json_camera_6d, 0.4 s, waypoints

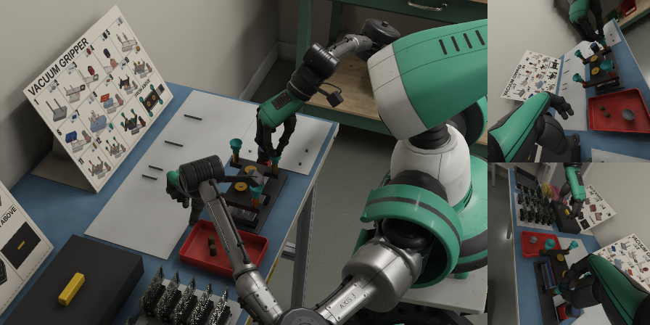R 72 -32 1559, -1 75 66, -92 26 -31, 4, tips 15 37 124, 23 56 125, 6 56 125, -10 40 66, -22 39 59. L -104 98 1394, -16 76 63, 15 65 -74, 35, tips 15 -22 124, 24 -71 125, 6 -71 125, -10 -40 66, -22 -39 60. Base. Camera 1169, 0 -75 -66
{"right": {"position": [0.072, -0.032, 1.559], "rotation": [0.398, 0.607, -0.687, -0.917, 0.256, -0.306], "gripper": 0.004, "thumb": [0.015, 0.037, 0.124], "index": [0.023, 0.056, 0.125], "middle": [0.006, 0.056, 0.125], "ring": [-0.010, 0.040, 0.066], "little": [-0.022, 0.039, 0.059]}, "left": {"position": [-0.104, 0.098, 1.394], "rotation": [0.975, 0.026, 0.220, 0.149, 0.655, -0.741], "gripper": 0.035, "thumb": [0.015, -0.022, 0.124], "index": [0.024, -0.071, 0.125], "middle": [0.006, -0.071, 0.125], "ring": [-0.010, -0.040, 0.066], "little": [-0.022, -0.039, 0.060]}, "base": [0.000, 0.000, 0.000]}

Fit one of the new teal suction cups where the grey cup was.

{"right": {"position": [0.073, -0.054, 1.554], "rotation": [0.399, 0.612, -0.683, -0.917, 0.267, -0.296], "gripper": 0.011, "thumb": [0.015, 0.034, 0.124], "index": [0.023, 0.061, 0.126], "middle": [0.007, 0.062, 0.127], "ring": [-0.010, 0.040, 0.067], "little": [-0.021, 0.039, 0.059]}, "left": {"position": [-0.105, 0.097, 1.395], "rotation": [0.975, 0.026, 0.220, 0.149, 0.654, -0.741], "gripper": 0.035, "thumb": [0.014, -0.022, 0.124], "index": [0.024, -0.072, 0.125], "middle": [0.006, -0.071, 0.125], "ring": [-0.010, -0.040, 0.066], "little": [-0.022, -0.039, 0.060]}, "base": [0.000, 0.000, 0.000]}
